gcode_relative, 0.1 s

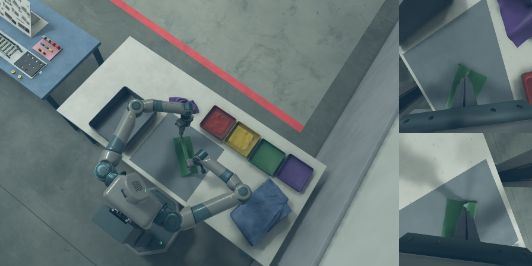R 447 -104 896, -19 16 -97, -74 62 25, 2. L 617 103 896, -35 -4 -94, 91 -23 -33, 1. Base. Camera 24 -355 2976, 30 16 -94, 58 -81 5

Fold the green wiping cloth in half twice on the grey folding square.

T1 G91 G1 X-5.1 Y5.5 Z2.9 A-0.4 B-0.7 C0.1 S0.5
T2 G91 G1 X-4.8 Y5.1 Z2.9 A-1.6 B-1.0 C-2.2 S0.0
